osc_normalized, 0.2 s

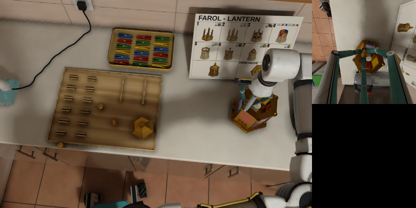R 372 -650 1098, 0 0 -100, 75 -67 0, 18, tips 0 -14 198, 13 8 199, -14 8 199. Base. Camera 63 -264 2041, 36 -6 -93, -16 -99 0

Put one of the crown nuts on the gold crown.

[-0.004, -0.005, -0.033, 0.000, 0.000, 0.000, 0.98, 0.000, 0.000, 0.000, 0.000, 0.000, 0.000, 0.010, -0.006, -0.001, 0.000, 0.000, 0.000]
